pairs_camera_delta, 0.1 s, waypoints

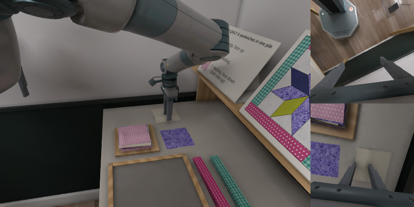R 62 59 1032, -1 86 51, -22 -50 84, 44. L -608 -48 863, -1 86 51, -99 -9 13, 128. Base. Camera 598, 1 -86 -51

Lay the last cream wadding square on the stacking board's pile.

R: position x=+0 y=+0 z=+4 rotation rx=+0.2 ry=+0.0 rz=-0.2 | L: position x=+0 y=+0 z=+0 rotation rx=+0.1 ry=+0.0 rz=+0.0 | base forward=+0 left=+0 turn_left=+0.0
